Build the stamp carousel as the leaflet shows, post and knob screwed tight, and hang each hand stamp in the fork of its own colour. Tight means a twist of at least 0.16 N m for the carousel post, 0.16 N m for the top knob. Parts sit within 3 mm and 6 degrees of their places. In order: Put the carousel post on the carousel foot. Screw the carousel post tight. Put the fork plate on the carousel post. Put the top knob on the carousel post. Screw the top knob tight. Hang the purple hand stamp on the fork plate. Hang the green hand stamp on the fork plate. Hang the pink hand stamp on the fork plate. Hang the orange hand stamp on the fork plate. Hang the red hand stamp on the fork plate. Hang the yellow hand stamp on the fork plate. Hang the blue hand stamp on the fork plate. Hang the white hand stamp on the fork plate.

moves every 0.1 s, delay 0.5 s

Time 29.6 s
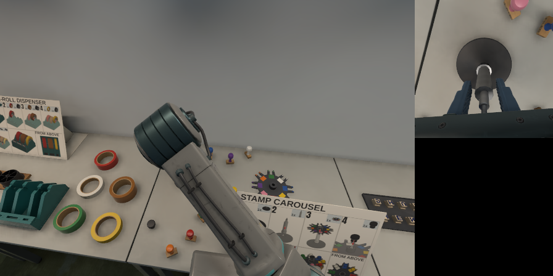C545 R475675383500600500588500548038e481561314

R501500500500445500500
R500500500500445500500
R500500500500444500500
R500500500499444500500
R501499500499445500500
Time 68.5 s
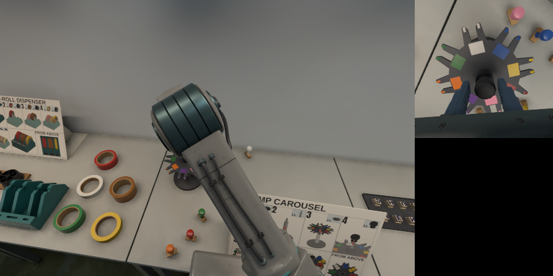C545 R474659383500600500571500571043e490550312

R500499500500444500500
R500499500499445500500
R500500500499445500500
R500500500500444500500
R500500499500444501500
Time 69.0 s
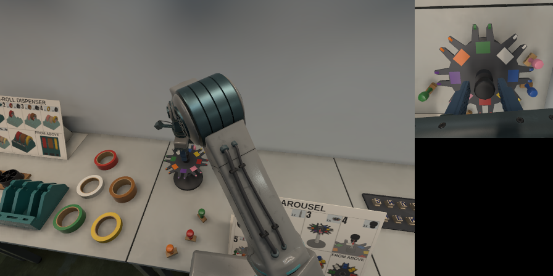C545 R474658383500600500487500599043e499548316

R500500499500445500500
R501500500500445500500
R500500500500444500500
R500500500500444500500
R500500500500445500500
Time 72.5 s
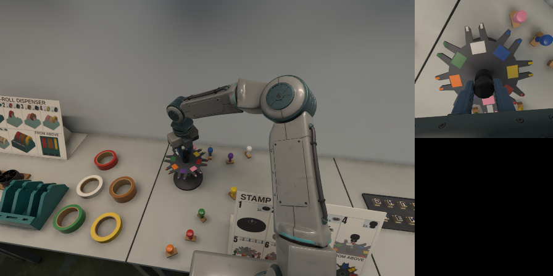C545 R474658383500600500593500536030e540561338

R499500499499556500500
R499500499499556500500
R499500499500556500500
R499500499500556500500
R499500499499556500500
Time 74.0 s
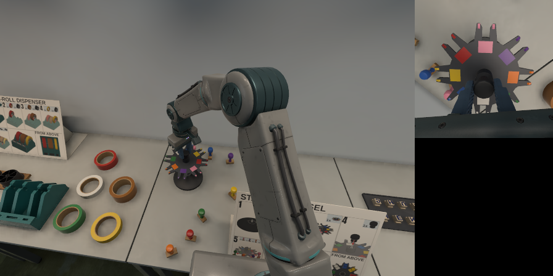C545 R474658383501600500411500454030e515548324

R499500499500556501500
R499500499500556501500
R499500499500556500500
R499500499500556500500
R500500499500556500500
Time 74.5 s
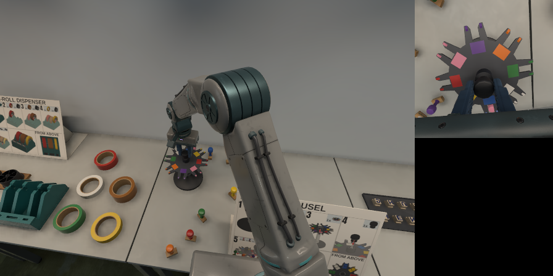C545 R474658383500600500410500543030e506547320

R500500499500556500500
R500500499500556500500
R499500499500556500500
R499500499500556500500
R499500499500556500500
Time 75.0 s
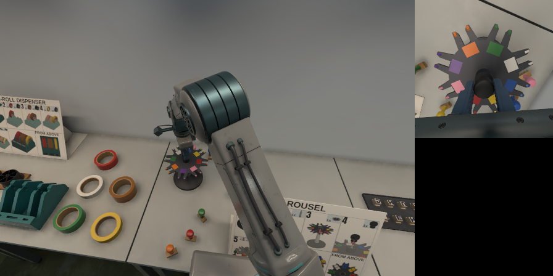C545 R474658383500600500489500599030e498548316

R499501499500552500500
R499500499500533500500
R499500499500513500514
R499500499500502500513
hold
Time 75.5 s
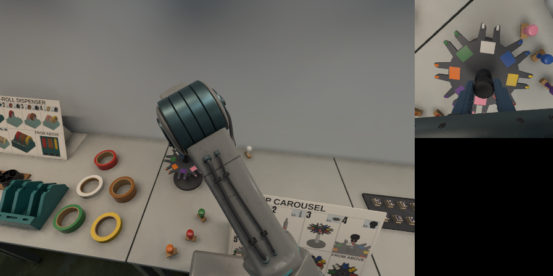C545 R474658383500600500579500562030e489550311

hold
R501500500500496500500
R501500500500477500500
R501500500500457500500
R501500500500447500500
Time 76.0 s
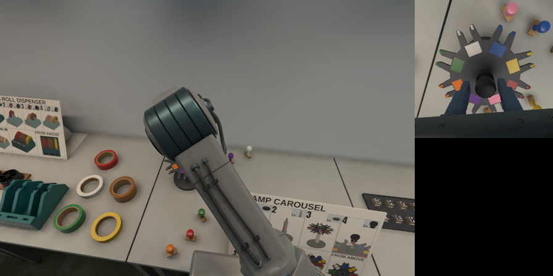C545 R474658383500600500593500536043e486551310

R500500500500445500500
R500500500500444500500
R500500500500444500500
R500500500500444500500
R500499500500445500500
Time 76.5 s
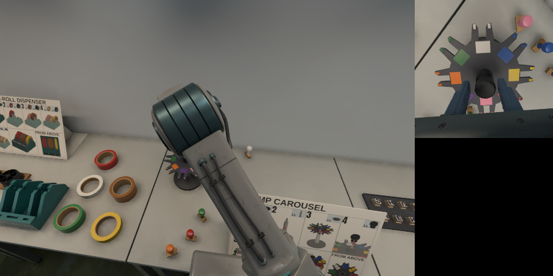C545 R474659383500600500563500577043e491550312

R500499500500445500500
R500500500500444500500
R501500500500444500500
R501500500499445500500
R500500500499445500500
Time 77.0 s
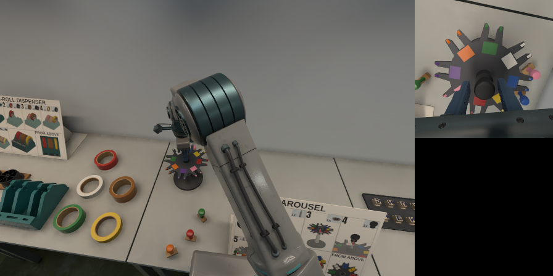C545 R474659383500600500467500595043e499548316

R500500500500444500500
R500500499500444500500
R501500499500445500500
R500500500500445500500
R500500501500445500500
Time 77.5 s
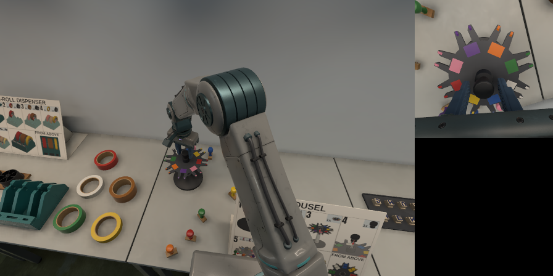C545 R474659383500600500402500522043e508547321

R500500500500444500500
R501500500500444500500
R500500500500445500500
R500500500500445500500
R500500500500444500500
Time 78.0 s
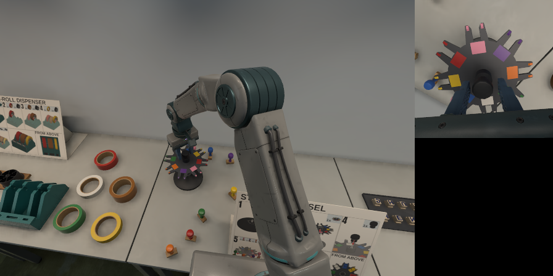C545 R474659383500600500430500429043e516548325

R501500500500444500500
R500500500500445500500
R500500500500445500500
R500500499500444500500
R500500500500444500500
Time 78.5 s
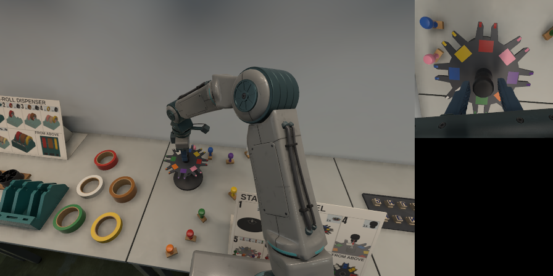C545 R474659383500600500524500403043e525551330

R500499500500445500500
R500500500500445500500
R501500499500444500500
R501500500500448500500
R500500500500467500500
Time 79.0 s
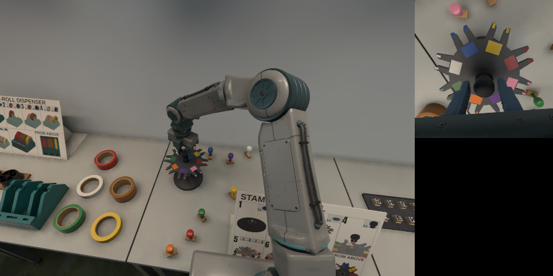C545 R474659383500600500595500469043e533555335

hold
hold
hold
R500500500500500500460
R500500500500500500460
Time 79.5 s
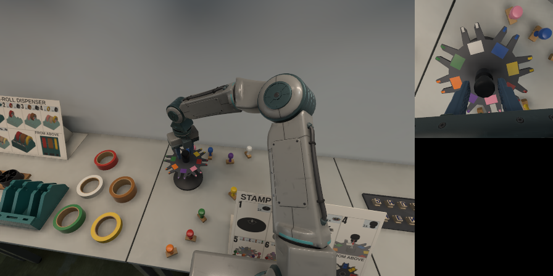C545 R474658383500600500584500554043e539561338

R499500499500500500469
R499500499500500500500
R499500500500504500500
R499500500500522500500
R499500500500543500500
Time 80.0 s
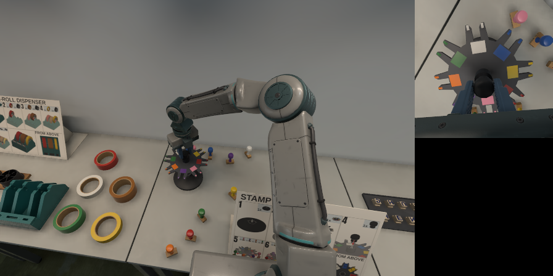C545 R474658383500600500583500555030e539561339

R499500499500554500500
R499500499500556500500
R499500499500556500500e487491492
R500500499500556500500
R500500499500556500500
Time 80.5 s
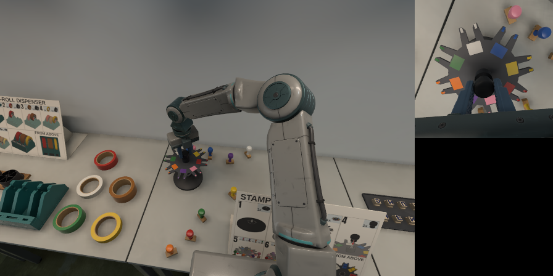C545 R474659383500600500598500518030e537559337

R499500499500556500500
R499500499500556500500
R500501499500556500500
R500501499500556500500
R500501499500556500500
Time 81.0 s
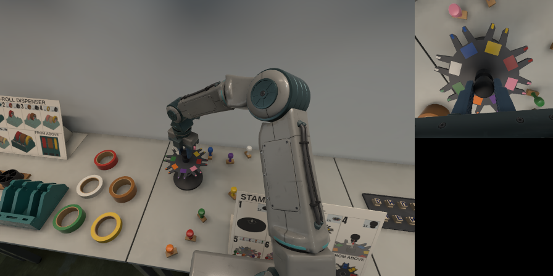C545 R474658383500600500567500425030e530553333

R500501499500556500500
R499501499500555500500
R499501499500555500500
R499501498500556500500
R499501498500556500500
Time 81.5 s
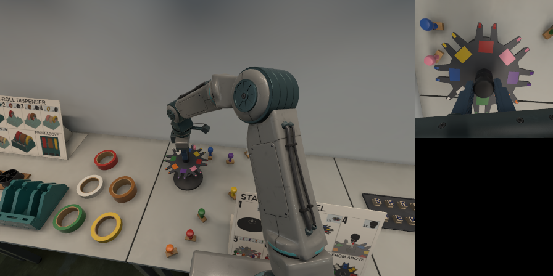C545 R474658383500600500481500402030e521549328

R499501498500556500500
R499501498500556500500
R499501498500555500500
R499501498500555500500
R499501498500556500500
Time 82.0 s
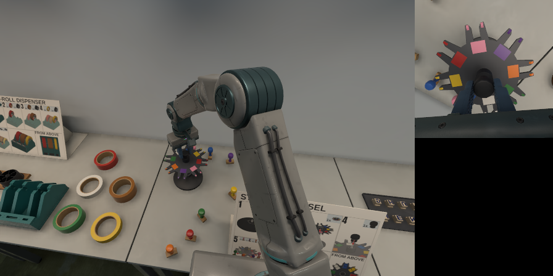C545 R474658383500600500404500474030e512547323

R499501498500556500500
R499501499500556501500
R499501499500556501500
R499501499500555500500
R499501499500555500500
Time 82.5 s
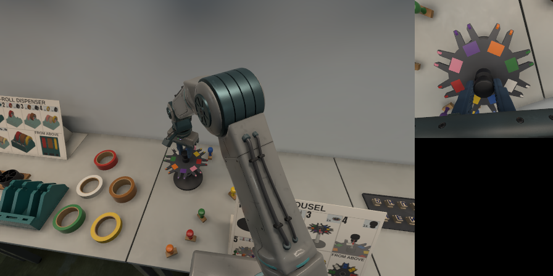C545 R474658383500600500427500568030e504547319

R499501499500556500500
R499501499500556500500
R499501499500556500500
R499501499500555500500
R499501499500552500500
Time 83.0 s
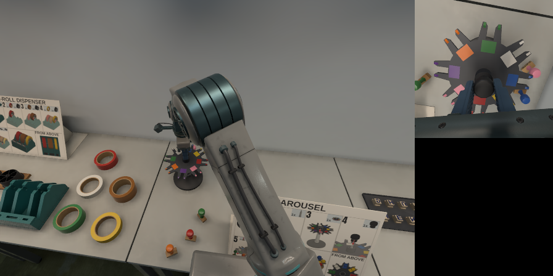C545 R474659383500600500519500598030e495549315

R499501499500533500500
R499501499500513500515
R499501499500502500513
hold
hold
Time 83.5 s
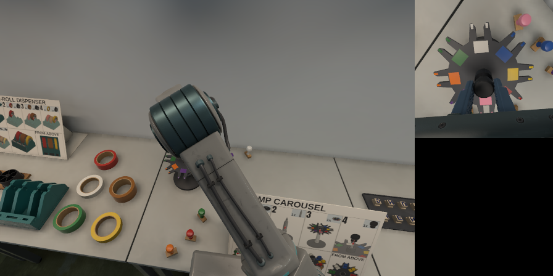C545 R474659383500600500589500546030e486551310

R501500500500496500500
R500500500500477500500
R500499501500457500500
R501499501500446500500
R501500500500444500500
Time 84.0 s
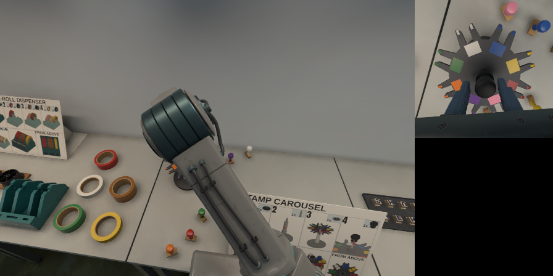C545 R474659383500600500593500536043e485552310

R500500500500444500500
R499499500500444501500
R500500500499444500500
R500500500500444500500
R500500500500444500500
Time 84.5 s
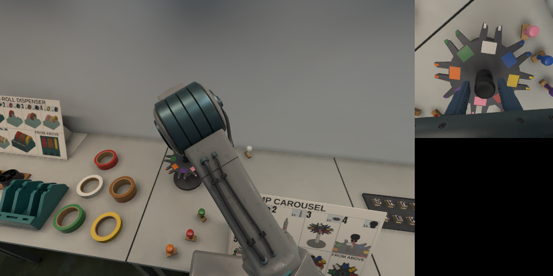C545 R474659383500600500537500593043e492550313

R501499500500444500500
R501500500500444500500
R500500500500444500500
R500500499499445500500
R500500500499445500500
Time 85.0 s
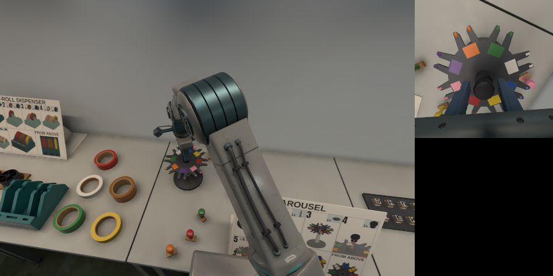C545 R474659383500600500439500580043e500548317

R501500500500444500500
R500500500500444500500
R500500500500444500500
R500500500500444500500
R501500500500444500500
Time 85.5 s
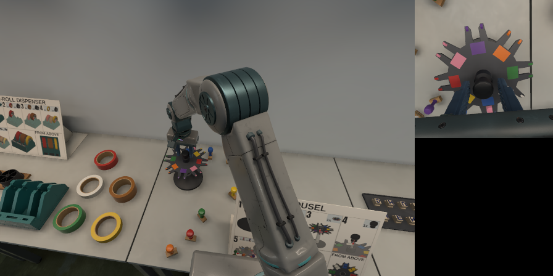C545 R474659383500600500400500500043e509547322

R500500500500444500500
R500500500500444500500
R500500500500445500500e520506511
R501500499500445500500e520507511
R501500500500444500500
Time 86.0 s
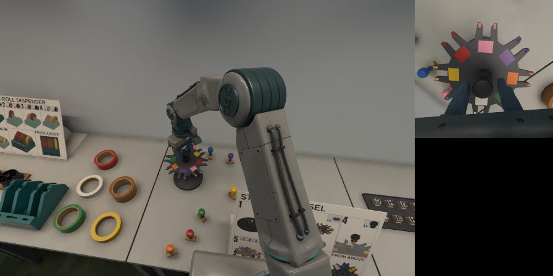C545 R474659383500600500448500415043e518549326

R500500500500444500500
R499500500500444500500
R500500500500444500500
R500500500500444500500
R500500500500444500500
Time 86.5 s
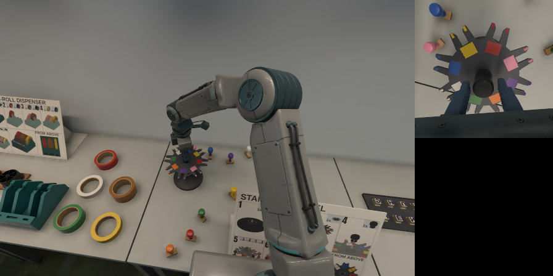C545 R474659383500600500545500411043e527552331

R500500500500448500500
R500500500500467500500
hold
hold
hold
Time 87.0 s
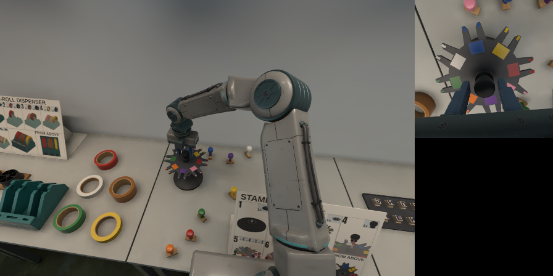C545 R474659383500600500600500502043e535557336

R501500500500500500460
R501500500500500500460
R499500500500500501469
hold
R499500500500503500500
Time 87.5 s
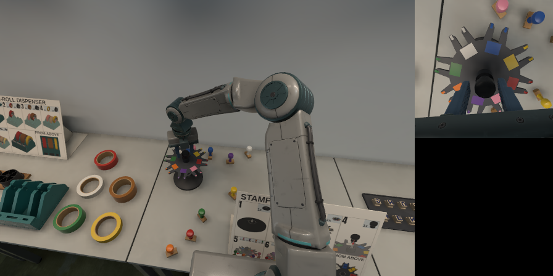C545 R474659383500600501598500521041e537559337

R499500499500522500500
R499500499500542500500
R499500500500552500500
R499500500500554500500
R499500500500555501500
R499500499500555501500
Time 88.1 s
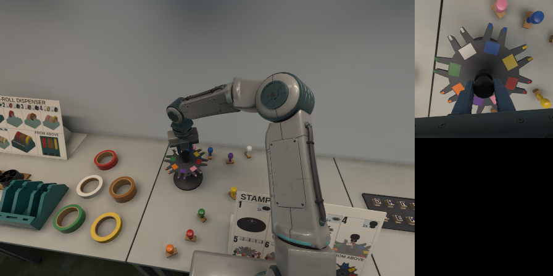C545 R474659383500600501600500510030e536558337

R499500500500554500500
R500500500500554500500
R500501499500554500500
R500501499500554500500
R499501499500555500500
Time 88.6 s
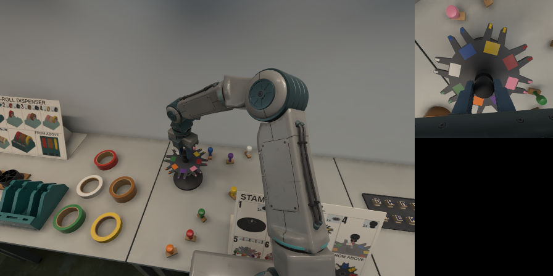C545 R474659383500600500571500430030e528553332

R499501499500555500500
R499501499500554500500
R500501499500554500500
R500501499500554500500
R499501499500554500500
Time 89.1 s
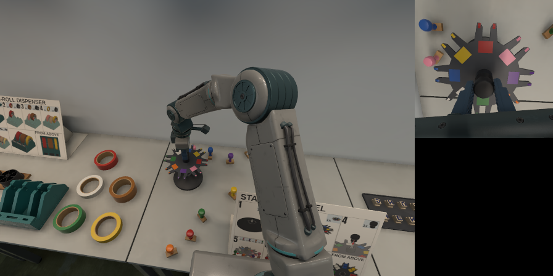C545 R474659383500600500471500404030e520549327

R499501499500554500500
R499501499500554500500
R499501499500554500500
R499501499500554500500
R499501499500554500500
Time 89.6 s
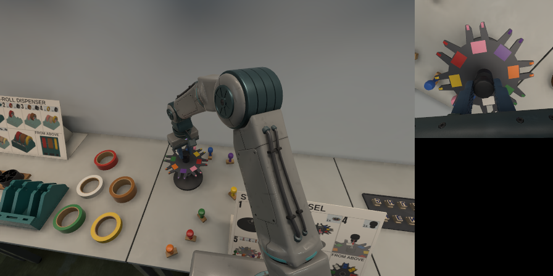C545 R474659383500600500407500462030e511548323

R499501498500554500500
R499501499500554500500
R499501499500554500500
R499501499500554500500
R499500499500553501500
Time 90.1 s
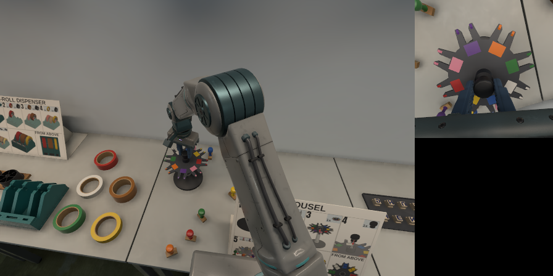C545 R474659383500600500424500565030e503548319

R499500499500545501500
R499500499500535500500
R499500499500531500500
R499500499500528500500
R499500499500518500500
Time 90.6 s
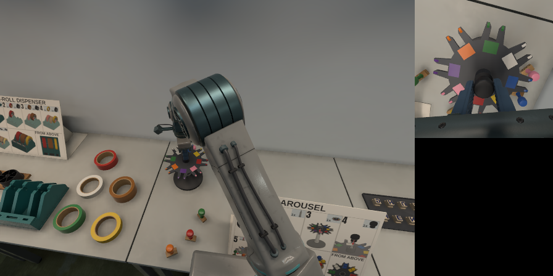C545 R474659383500600500502500600030e495549314

hold
hold
R499500499500501500520
hold
hold
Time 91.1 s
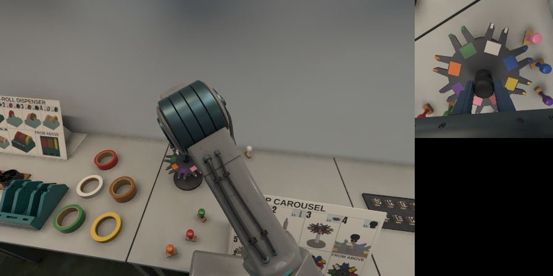C545 R474659383500600500559500581030e490550312

hold
hold
hold
hold
hold
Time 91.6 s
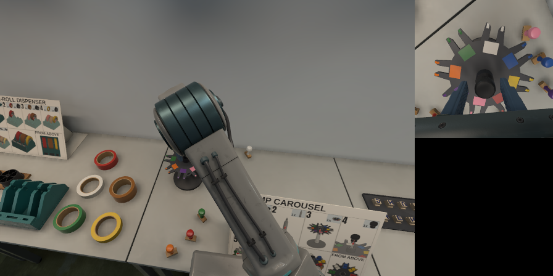C545 R474659383500600500561500579050e490550312

hold
R501500501
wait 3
R500491499500499500500
R501482500500498500500
R507478500500494500500
R515484502500487500500
R526495505499477500500
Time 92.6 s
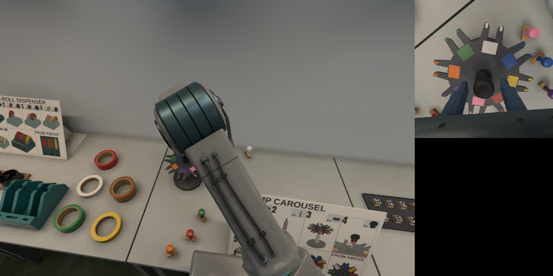C545 R474659383500600500561500579050e490550312

R536507509499468500500
R540515514500464500500
R540520517500462500500
R538523519500461500500
R537524520500461500500
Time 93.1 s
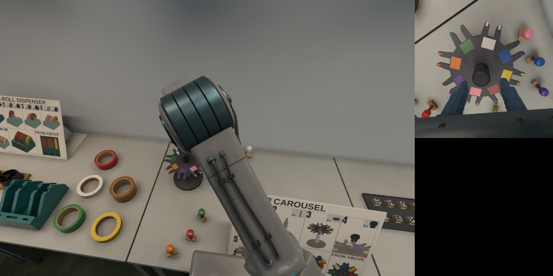C545 R479651384500600501549500587050e496546311

R538525519500462500500
R538525519500462500500
R539525520500462501500e536517525
R540525519500463501500e537518524
R537525518501470500500e531520521
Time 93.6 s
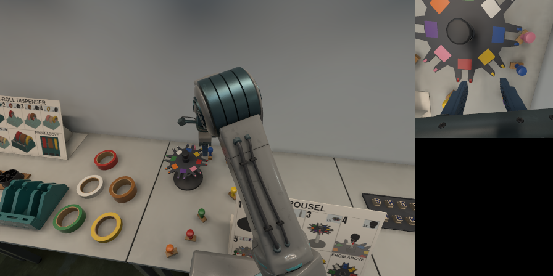C545 R499661392500600500484500599050e509549324

R530524516501478500500
R518520510500487500500
R508514505
R501507501
hold
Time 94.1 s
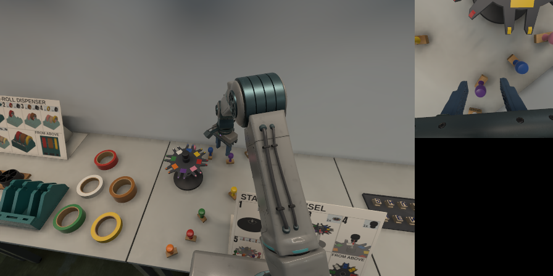C545 R519674402499600499425500567050e526559336

R500500500
hold
R500500500
hold
hold
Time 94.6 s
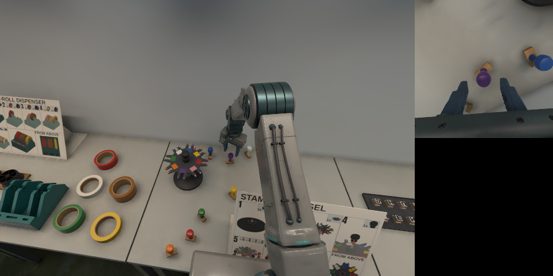C545 R526682406500600500416500554050e530564340

R499500499
hold
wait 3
R501502500
R501505500
R501507500
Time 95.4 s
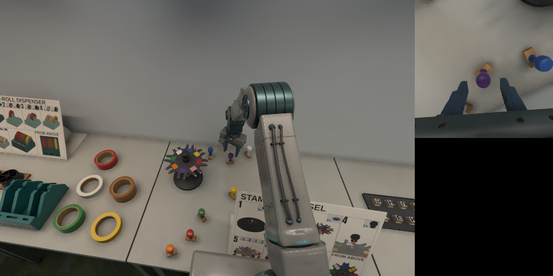C545 R525682405500600500416500554050e530564340

R500506500
R500505500
R500505500
R500506500
R500506500
R500506500
R501506500
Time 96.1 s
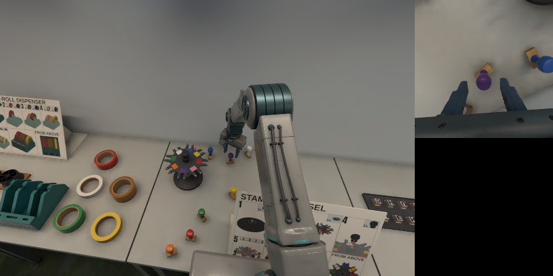C545 R526685405500600500416500554050e530566341

R501504500
R500502500
hold
hold
hold
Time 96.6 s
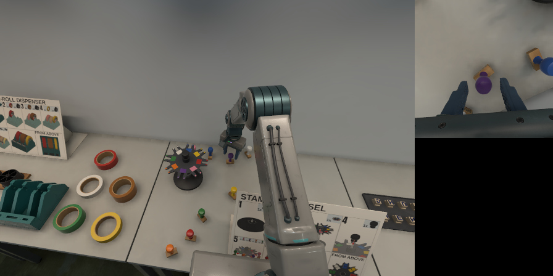C545 R526688405500600500416500554050e530568342

R500499499500499500460
R500500500500499500460
R501500500500500500460
R501500500500500500490
R500500500500500500490
R500500500500500500490
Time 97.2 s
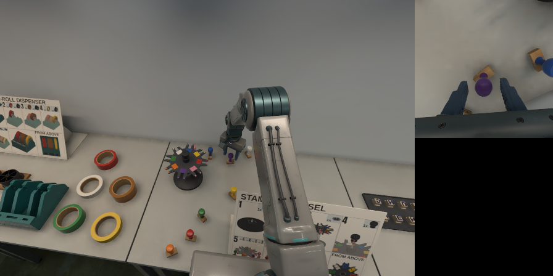C545 R526688405500600500416500554050e530568343

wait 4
R500491500
R499482499
R496476492500501500500
R491476482500502500500
R484477470500503500500
